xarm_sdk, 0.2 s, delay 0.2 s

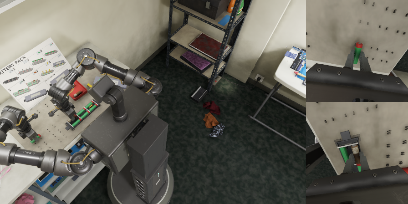R 452 75 904, 0 0 -100, 100 -3 0, 17. L 521 302 903, 0 0 -100, -100 3 0, 17. Base. Camera -391 322 2172, 33 -43 -84, -79 -61 0
right.set_servo_cartesian([452.0, 75.0, 904.4, -179.9, 0.1, 88.0])
right.set_gripper_position(133)
left.set_servo_cartesian([520.7, 302.1, 903.2, 179.7, 0.2, -91.9])
left.set_gripper_position(133)
base.move(0.0, 0.0, 0.0)

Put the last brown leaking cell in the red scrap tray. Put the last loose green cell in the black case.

right.set_servo_cartesian([490.7, 35.2, 941.9, -180.0, 0.1, 87.0])
right.set_gripper_position(95)
left.set_servo_cartesian([506.1, 251.1, 941.6, 179.7, 0.3, -91.9])
left.set_gripper_position(97)
base.move(0.2, 0.0, 0.0)
